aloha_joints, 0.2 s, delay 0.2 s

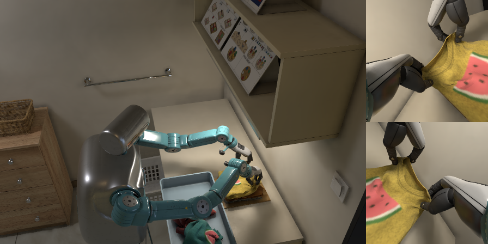R joints 77 -1 -55 51 33 -62 24, 695 7 111, 9 0 -100, 94 34 8, 3, tips 16 40 123, 20 58 125, 4 58 125. L joints 63 12 -29 68 29 -72 3, 693 146 110, 8 0 -100, -94 34 -8, 0, tips 16 -42 122, 21 -57 124, 4 -57 124. Torso joints 265. Base. Camera 170 -1084 1378, 13 79 -60, 98 -18 -3
[1.108, 0.202, -0.505, 1.191, 0.502, -1.253, 0.046, 0.00, 0.016, -0.042, 0.122, 0.021, -0.057, 0.124, 0.004, -0.057, 0.124, 1.348, -0.020, -0.968, 0.891, 0.575, -1.083, 0.415, 0.03, 0.016, 0.040, 0.123, 0.020, 0.058, 0.125, 0.004, 0.058, 0.125, 0.265, 0.000, 0.000, 0.000]

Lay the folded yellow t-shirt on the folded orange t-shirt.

[1.110, 0.196, -0.505, 1.159, 0.508, -1.238, 0.035, 0.00, 0.017, -0.051, 0.118, 0.021, -0.050, 0.122, 0.004, -0.055, 0.123, 1.365, -0.030, -1.002, 0.835, 0.621, -1.053, 0.408, 0.00, 0.017, 0.053, 0.118, 0.020, 0.049, 0.122, 0.004, 0.053, 0.123, 0.267, 0.000, 0.000, 0.000]
